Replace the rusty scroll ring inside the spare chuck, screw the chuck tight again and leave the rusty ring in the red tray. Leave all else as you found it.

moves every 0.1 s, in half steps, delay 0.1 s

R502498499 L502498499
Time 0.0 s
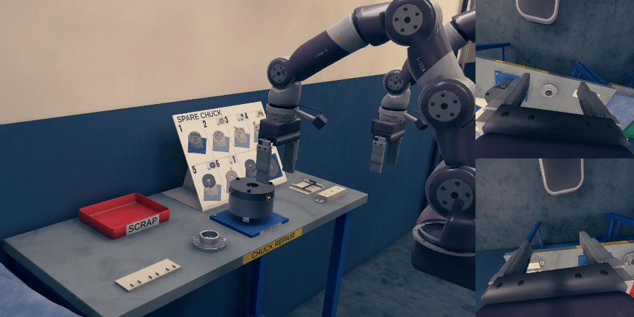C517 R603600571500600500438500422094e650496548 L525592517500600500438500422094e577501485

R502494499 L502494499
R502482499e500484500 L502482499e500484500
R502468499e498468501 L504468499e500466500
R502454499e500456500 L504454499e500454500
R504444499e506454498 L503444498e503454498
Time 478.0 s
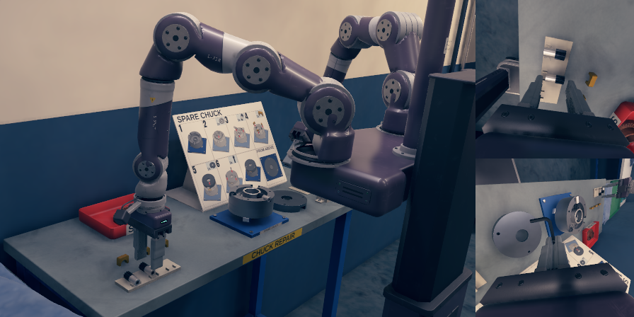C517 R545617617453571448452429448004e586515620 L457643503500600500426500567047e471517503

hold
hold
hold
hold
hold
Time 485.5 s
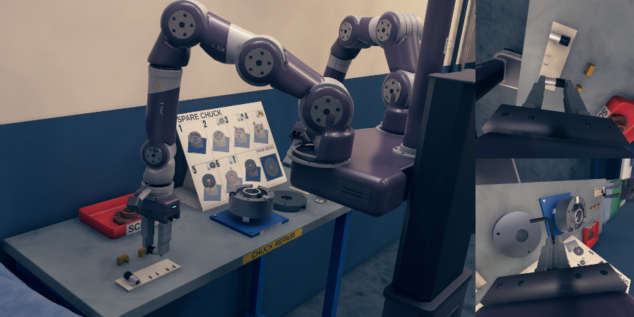C517 R545617617453571448452430448004e586515620 L461636510499600500416500555038e474511507

L541456558501464499500
L541454558500464500500
L538452558500464500500
L538454558500464500500
L539460556501464499500
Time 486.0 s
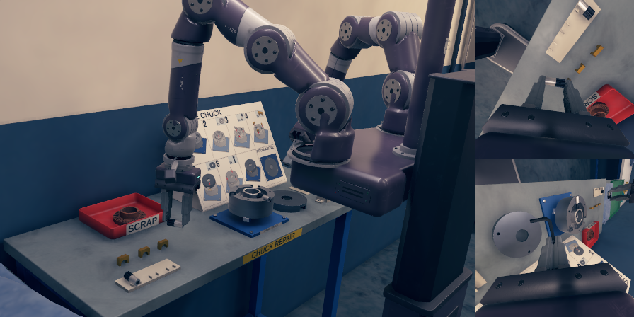C517 R545617617453571448452429448004e586515620 L471625525499600500403499525038e483500519

L540470553500464497500
L537480551500464497500
L534490548500464500500
L534496548500464500500
L536498546501464499500
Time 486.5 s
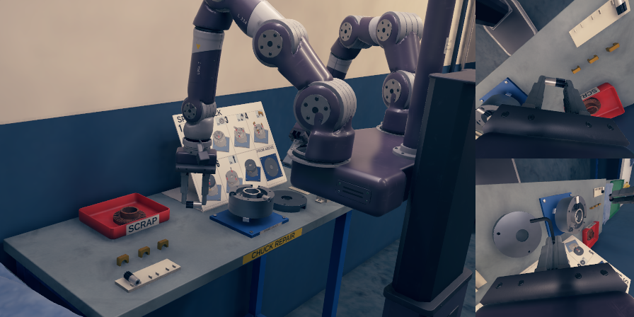C517 R545617617453571448452429448004e586515620 L480619538499600499400499493038e493494529

L536500546501464499500
L534500545501464499500
L534498545500464500500
L534498545500464500500
L533498546501464501500
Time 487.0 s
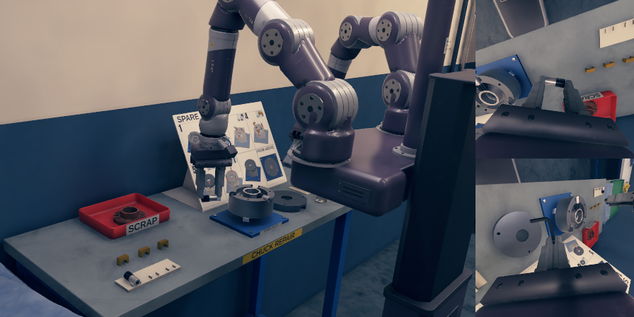C517 R545617617453571448452429448004e586515620 L489619550500600499408500462038e500494539

L534500548503464500500
L534500548501464499500
L534500548501464499500
L533500546501466499500
L533498546501466499500
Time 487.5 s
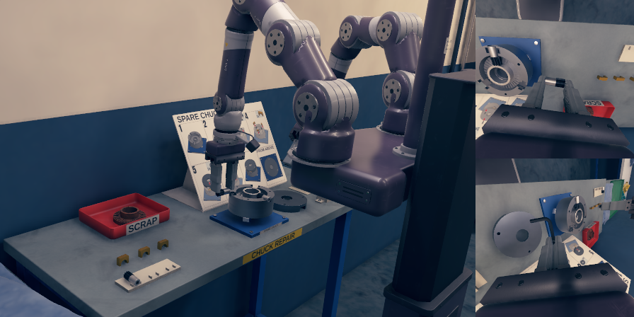C517 R545617618453571448452429448004e586515620 L497619563500600500425500434038e508494547

L531496548500464500500
L531498548500464500500
L530498549503464500500
L531500548503464500500
L533498549501466499500
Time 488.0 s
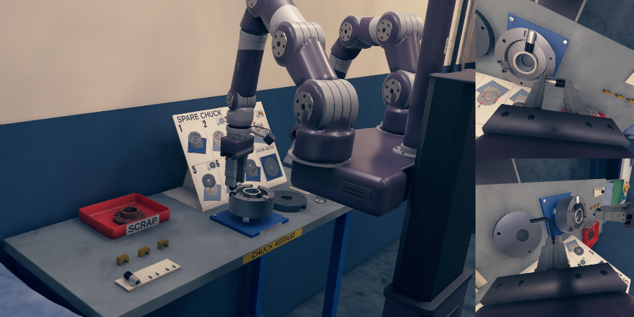C517 R545617618453571448452429448004e586515620 L505619575500600500450500413038e516496554

L533498552501470499500
L535500552501472499500
L538502555500478500500
L539504556500482500500
L537508551503488500500
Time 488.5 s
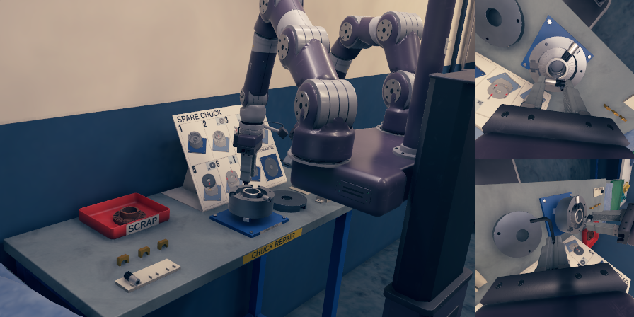C517 R545617618453571448452429448004e586515620 L514620590500600499473499404038e524499560

L529512539503492500500
L516516523
L508518509501498499500
L504512502
L501506499
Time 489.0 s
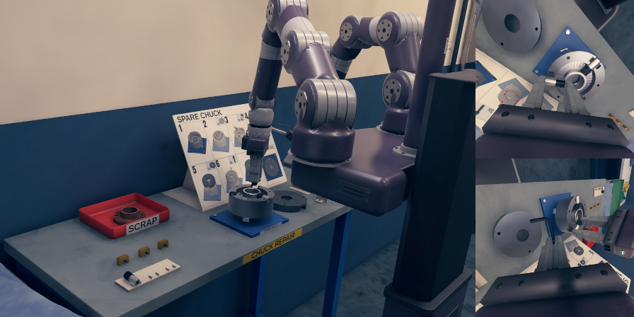C517 R545617618452571448452429448004e586515620 L520624597500600500478500402038e528504565

L500502497
hold
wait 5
L499498496
hold
hold
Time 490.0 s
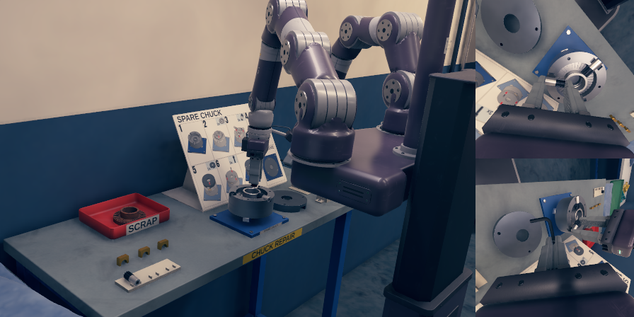C517 R545617618452571448452429448004e586515620 L520624597500600500478500402038e528505566

hold
L500500497
L499502496
L499504496
L500504497
L500506497
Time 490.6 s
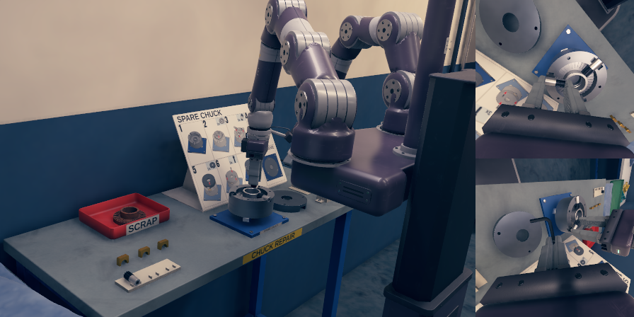C517 R545617618452571448452429448004e586515620 L519625597500600500478500402038e528506566

L500506497
hold
L502500496
hold
hold
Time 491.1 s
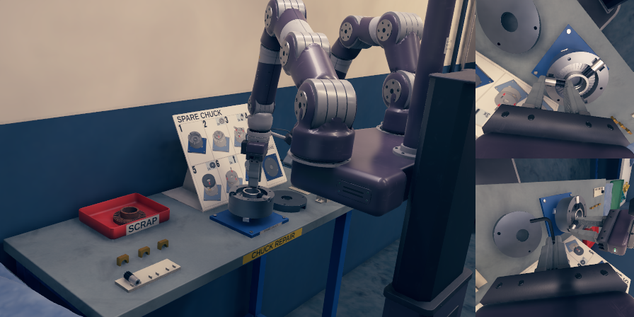C517 R545617618452571448452429448004e586515620 L520627597500600500478500402038e528507567

hold
L500500497
hold
L500502497
hold
L500502497
L500502497
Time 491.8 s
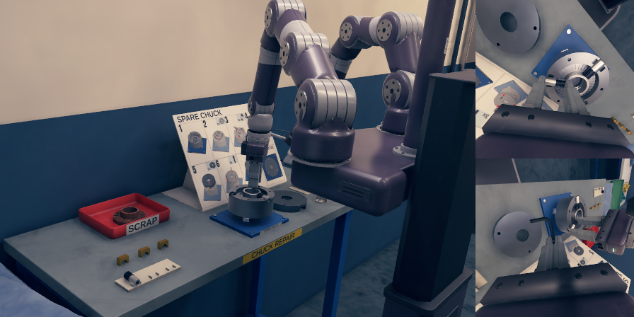C517 R545617618452571448452429448004e586515620 L520627597500600500478500402038e527507567

L500502497
hold
L502500496
hold
hold
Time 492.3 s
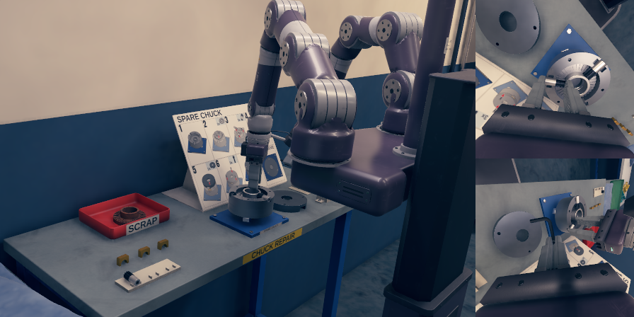C517 R545617618452571448452429448004e586515620 L520628597500600500478500402038e527508567

hold
hold
L500498497500500500514
L500498497500500500509
hold
hold
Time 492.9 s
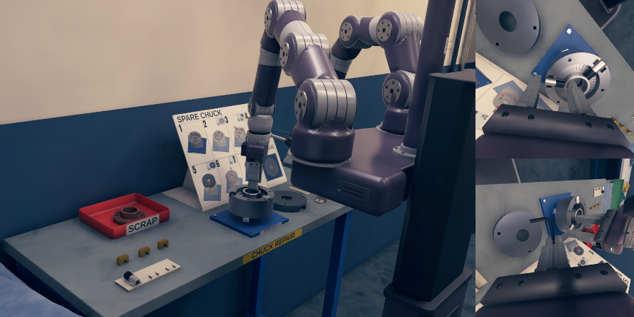C517 R545617618452571448452429448004e586515620 L520628597500600500478500402050e527508567

hold
L501498499
hold
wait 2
L499492496
L497486494500498500500
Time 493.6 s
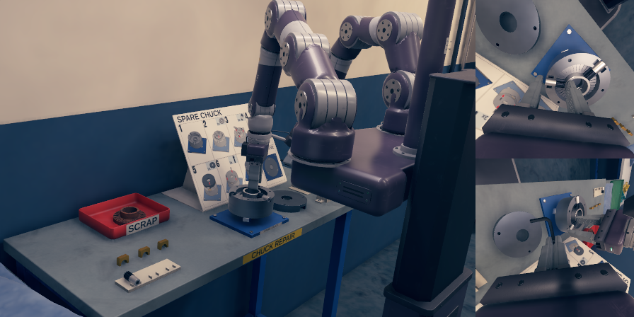C517 R545617618452571448452429448004e586515620 L520628597500600500478500402047e528508567

L495476491500496500500
L492472483500494500500
L480474467500488500500
L469480450500482500500
L461486435500478500500
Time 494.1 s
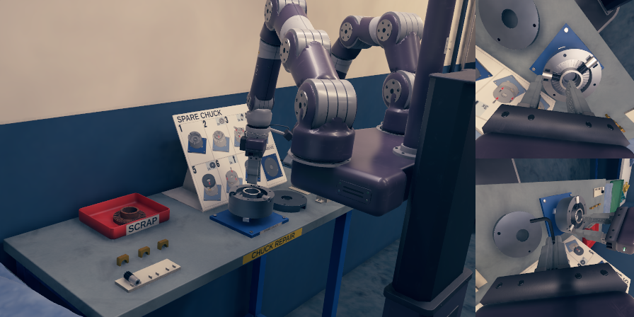C517 R545617618452571448452429448004e586515620 L517623594500600500483500401047e526503564

L455490427500476500500
L453496424500474500500
L451498422499476501500
L450500421497476500500
L450498421499478501500
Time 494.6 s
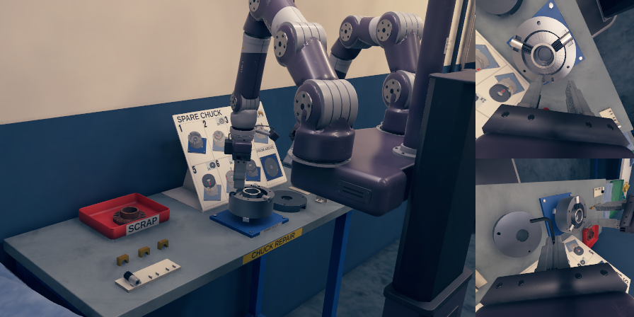C517 R545617618452571448452429448004e586515620 L506621576500600501504501400047e516497555

L450498418500478500500
L450498418500478500500
L450498418499478501500
L451498419499480501500
L451500422499478501500
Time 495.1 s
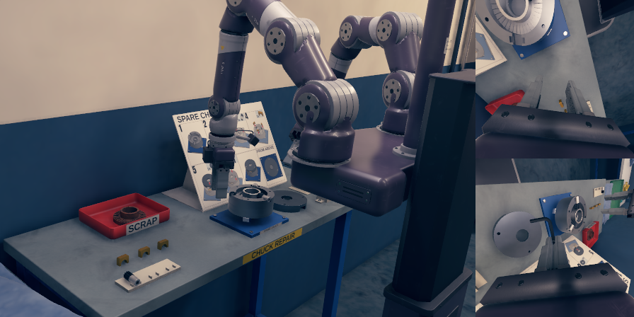C517 R545617618452571448452429448004e586515620 L493621556500600501524501403047e503495544

L450500424499478501500
L451498425500478500500
L451498425500480500500
L448502425500480500500
L450510424499480501500
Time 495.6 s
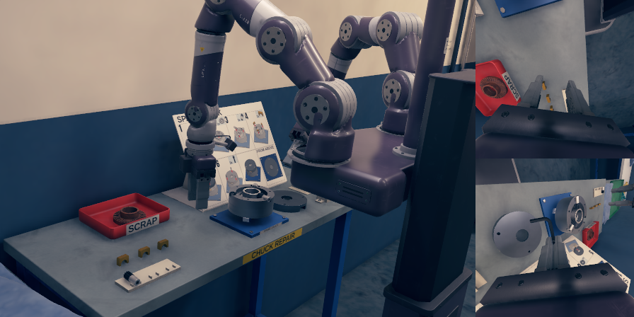C517 R545617617452571448452429448004e586515620 L480621537500600501543501409047e492495529

L451518425499480501500
L453526427499482501500
L451532428499484501500
L452536429499484501500
L452538429499482501500
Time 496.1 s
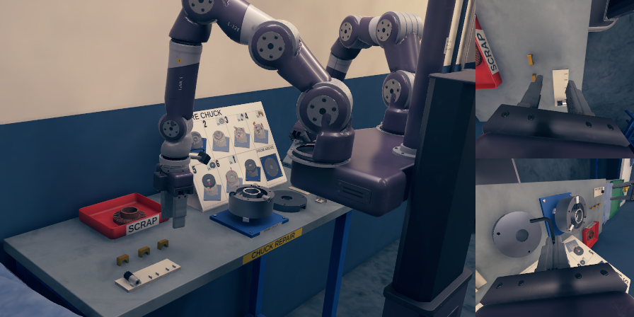C517 R545617617452571448452429448004e586515620 L467626518500600500557500418047e482501514

L454538428499482501500
L455536429499484501500
L458536432499484501500
L461534438499486501500
L465530448499488501500
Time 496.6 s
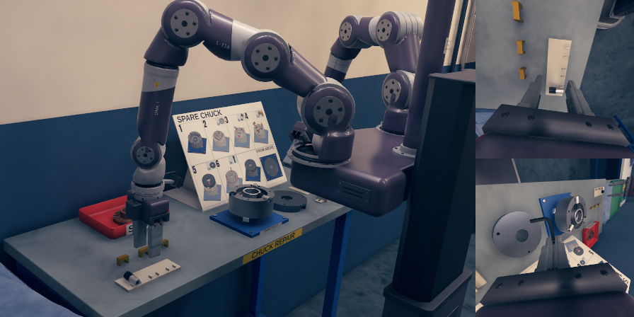C517 R545617617453571448452429448004e586515620 L455636500501600500569500428047e474511500

L476524463499492501500
L486520477500494503500
L495514489
L500508494
L501502499500500500500
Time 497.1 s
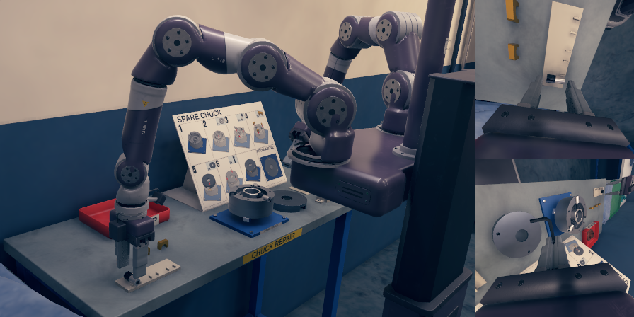C517 R545617617453571448452430448004e586515620 L450643492500600500574500433047e471519493

hold
hold
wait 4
L504498502
hold
hold
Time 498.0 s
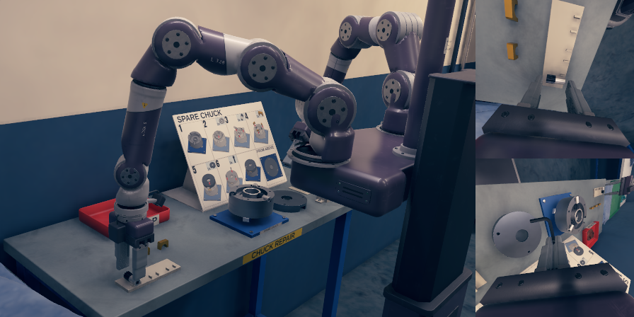C517 R545617617453571448452430448004e586515620 L450643492500600500574500433047e471519493

hold
L506502500
L506504500
L506506500
L503504500
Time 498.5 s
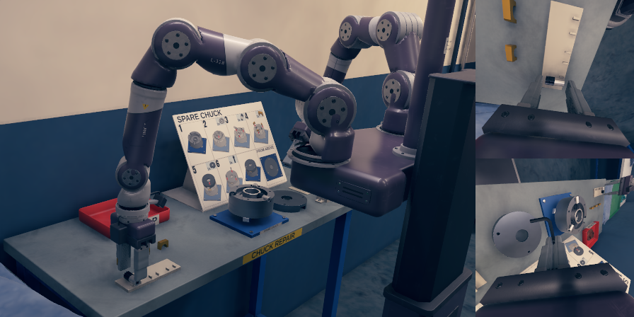C517 R545617617453571448452430448004e586515620 L450644492500600500574500433047e470520493

L503506500
L503506500
hold
hold
L501498499500500500495
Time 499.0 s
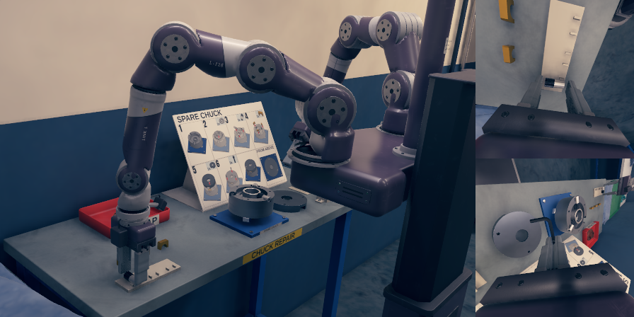C517 R545617617453571448452430448004e586515620 L450646492500600500574500433047e470521493

hold
L501498499500500500495
hold
L503498500500500500495
hold
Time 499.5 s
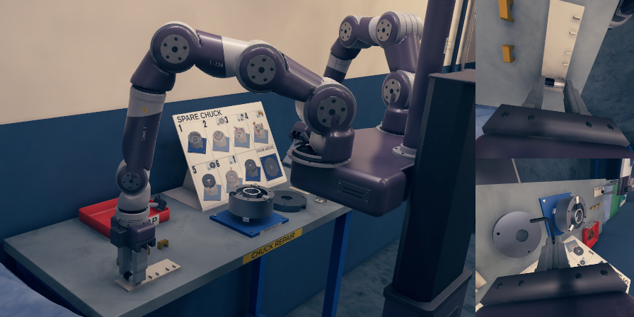C517 R545617617453571448452430448004e586515620 L450646492500600500574500433038e470521493

L503498500499500501495
L503498500499500501504
hold
hold
L501494499
L503490500
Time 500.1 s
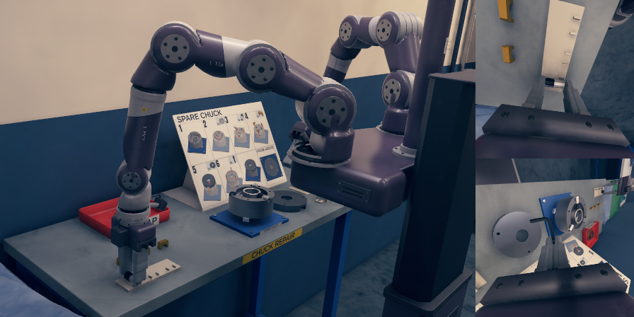C517 R545617617453571448452430448004e586515620 L451646492500600500574500433038e470521493

L504484502500502500500
L508478506500504500500
L514470515500510500500
L519464526500518500500
L524458537501526499500
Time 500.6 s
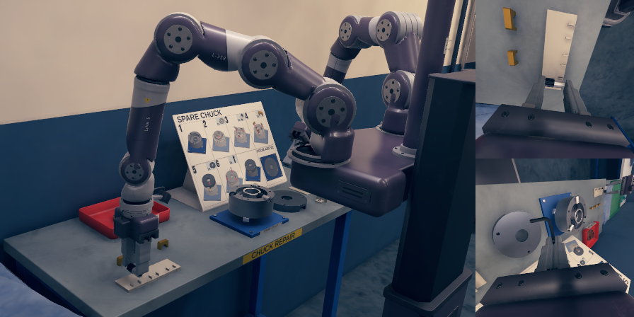C517 R545617617453571448452430448004e586515620 L452641494500600499570500429038e471517495

L528456547501532499500
L533456552500534500500
L535456555500536500500
L537454553501536499500
L537456553501536499500
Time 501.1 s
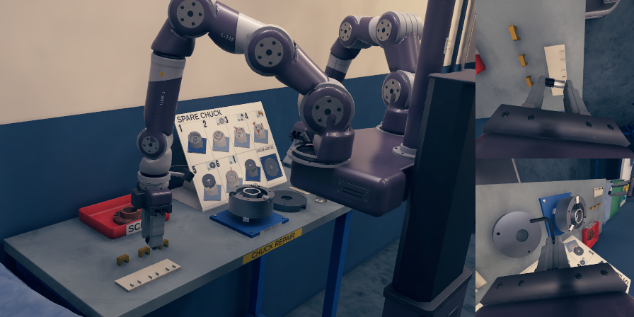C517 R545617617453571448452430448004e586515620 L460629507499600499547500412038e477506504

L537458553501536499500
L534462553501536499500
L533470552501536499500
L530480549500536500500
L530488546500536500500
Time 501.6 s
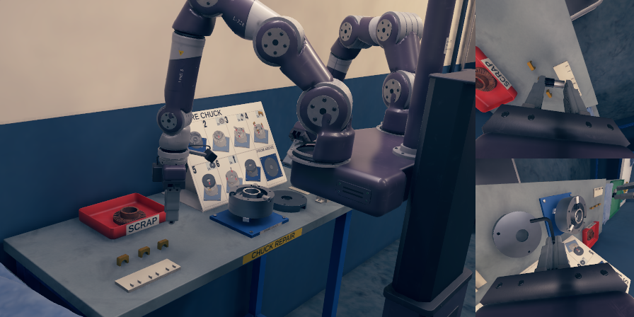C517 R545617617453571448452429448004e586515620 L468620520500600500516500401038e486496514

L531494545500536500500
L530498543501536499500
L528498545501536499500
L528498545501534499500
L530498543500534500500
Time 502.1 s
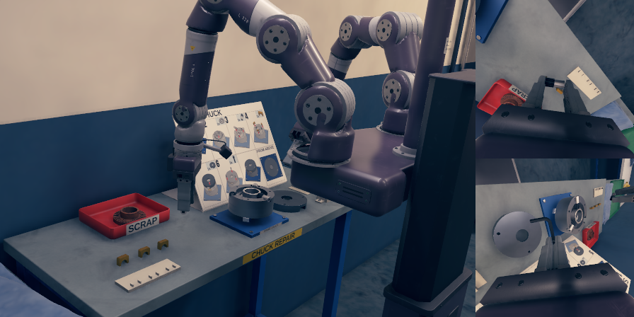C517 R545617617453571448452430448004e586515620 L476619533500600500481500402038e492494526

L528498545500536500500
L527498546500536500500
L530498546501536499500
L530498546501536499500
L530498546503536500500
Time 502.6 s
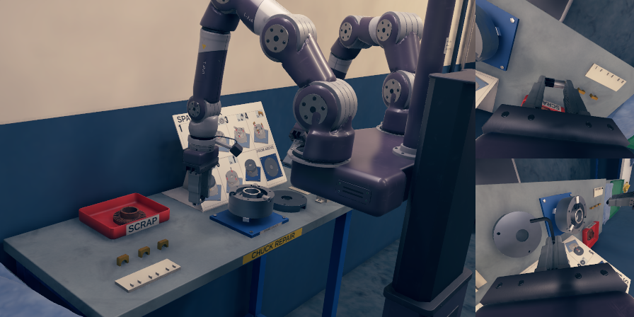C517 R545617617453571448452429448004e586515620 L483619544500600499453499412038e496494533

L528498545501536501500
L531500545500534500500
L530500546501534499500
L530498546501536499500
L530496543501536499500
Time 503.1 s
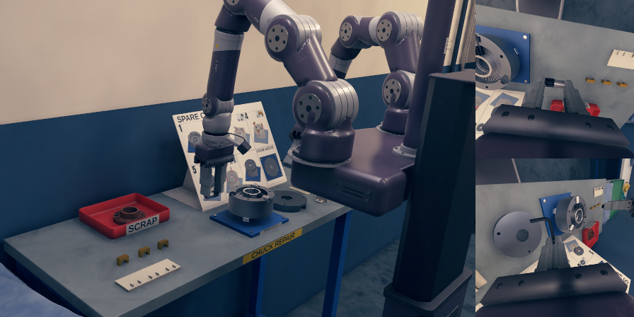C517 R545617618453571448452429448004e586515620 L490619557500600500428500431038e503495542

L530498543500536500500
L531500545500534500500
L530498549501532499500
L533498552501528499500
L535500555503522500500
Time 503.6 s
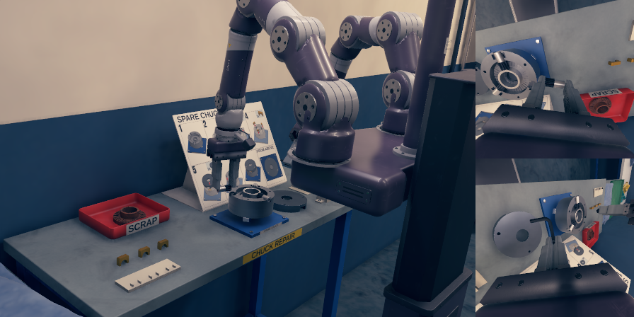C517 R545617618453571448452429448004e586515620 L498619569500600499410500456038e510496549

L538502555501518501500
L533506549501514499500
L526512539501510499500
L516518523
L508520509500502500500
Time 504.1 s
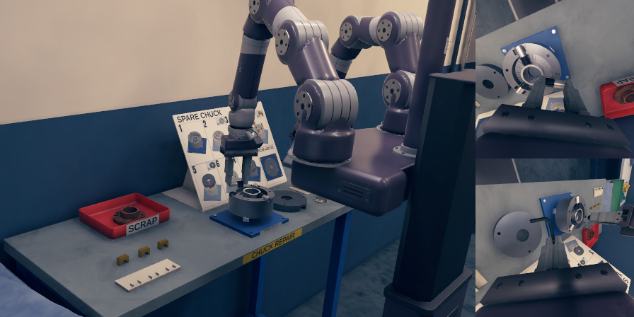C517 R545617618452571448452429448004e586515620 L506622582500600500405500469038e517499557

L503514503
L500508497
hold
hold
hold
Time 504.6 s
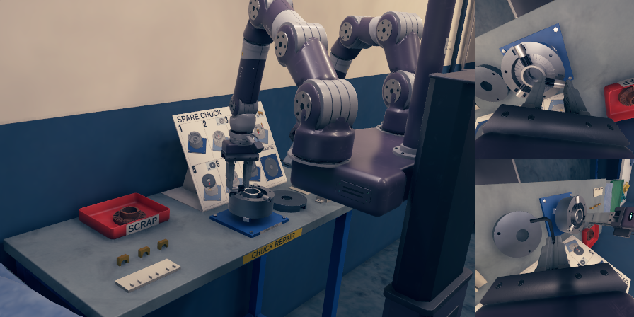C517 R545617618452571448452429448004e586515620 L507625583500600499405500470038e518502559

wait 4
L499498496
hold
hold
hold
L502500496
L500502494
L499504496
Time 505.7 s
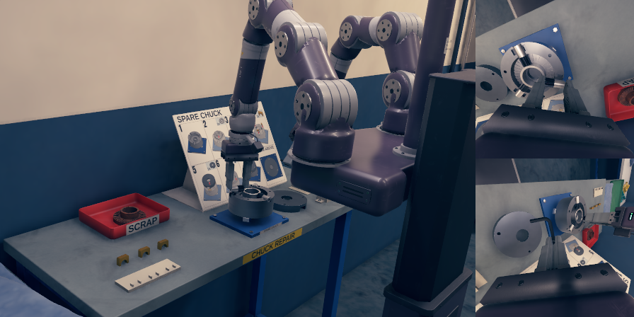C517 R545617618452571448452429448004e586515620 L506625582500600500405500470038e517502559

L500504497
L501504499
L501504499
hold
hold
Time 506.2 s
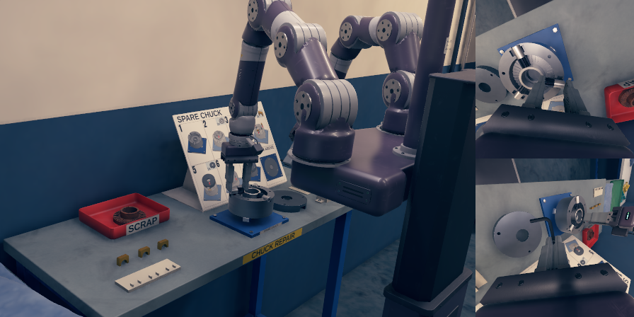C517 R545617618452571448452429448004e586515620 L506626582500600499405500470038e517504560

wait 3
L500500497
L500502497
L500504497
L500504500
hold
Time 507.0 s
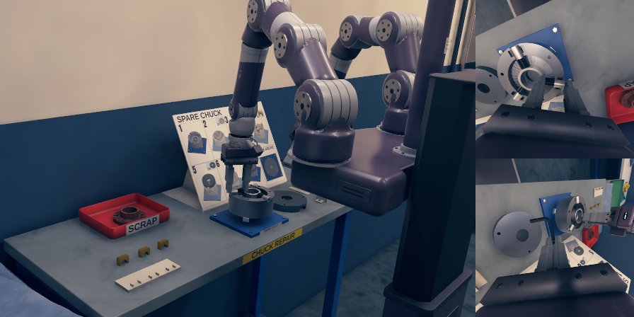C517 R545617618452571448452429448004e586515620 L506627582500600499405500470038e517504560

L501502499
hold
hold
hold
hold
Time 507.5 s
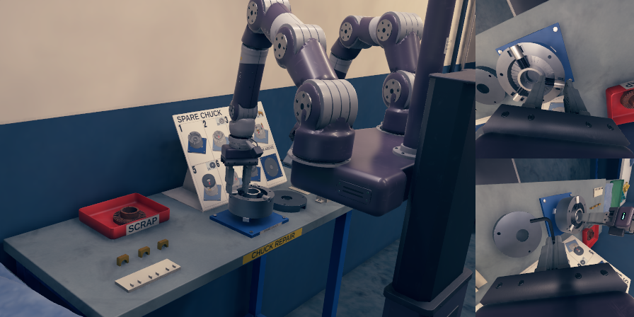C517 R545617618452571448452429448004e586515620 L507628582500600499405500470038e517505561

hold
L501498499500500500514
L501498499500500500509
hold
L500498497
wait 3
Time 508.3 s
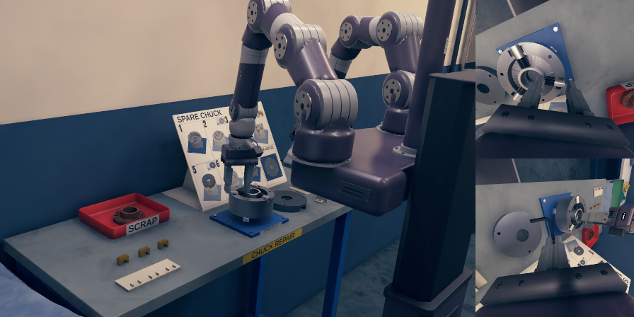C517 R545617618452571448452429448004e586515620 L507628582500600499405500470047e517505561

hold
L500492497
L499486496
L495476491501498499500
L489472486500494500495
L475474471500488500500
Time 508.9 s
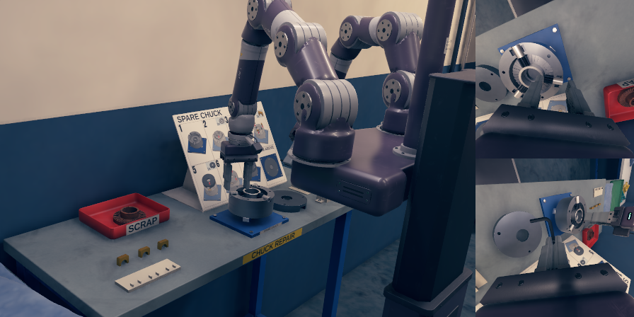C517 R545617618452571448452429448004e586515620 L506625582500600500405500469043e517503559

L462482456500484500495
L448488445500480500500
L442494436500478500500
L438498432500478500500
L440500430499480501500
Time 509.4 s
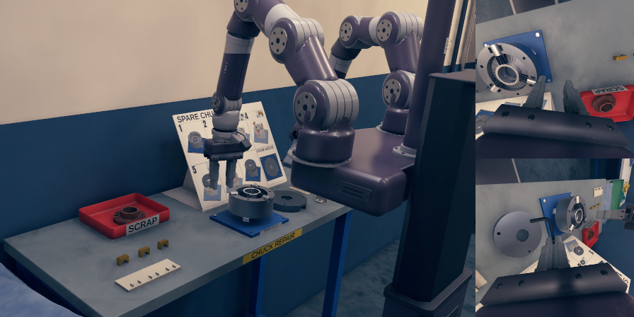C517 R545617618452571448452429448004e586515620 L494621569501600500411501454037e509498551

L438500432499480501500
L437502436499480501500
L441510440499480501500
L449522443499482501500
L452538446499484501500
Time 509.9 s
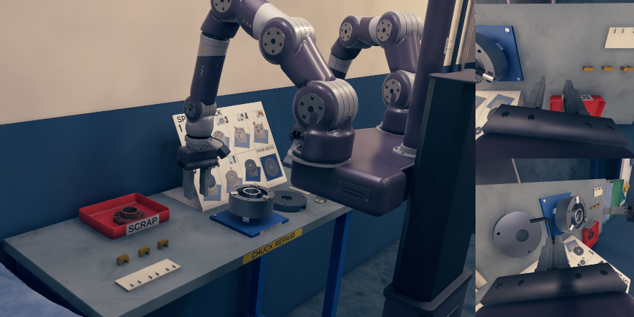C517 R545617617452571448452429448004e586515620 L478623553501600500421500438037e497499540

L452552449499486501500
L453558451501486501500
L456560451501488501500
L459556456500488503500
L466550464499490501500
